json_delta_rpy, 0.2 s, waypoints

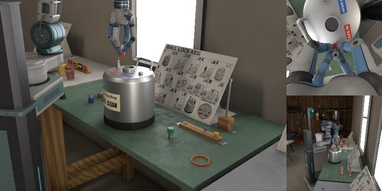R 204 -349 301, 0 0 -100, 23 97 0, 16, tips 0 -17 157, 23 0 157, 0 18 157, -14 0 157. Base. Camera -1042 -642 554, 93 15 -34, 16 -99 1

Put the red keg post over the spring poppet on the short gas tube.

{"arm": {"position": {"x": 2.8, "y": 13.6, "z": 0.9}, "rotation": {"roll": -0.6, "pitch": 0.3, "yaw": 0.5}, "grip": 0.00, "thumb": {"thumb_x": 0.0, "thumb_y": 10.2, "thumb_z": -5.0}, "index": {"index_x": -16.2, "index_y": 0.0, "index_z": -8.0}, "middle": {"middle_x": 0.0, "middle_y": -15.2, "middle_z": -8.1}, "ring": {"ring_x": 10.4, "ring_y": 0.0, "ring_z": -5.3}}, "base": {"forward": 0.1, "left": 0.0, "turn_left": 0.0}}
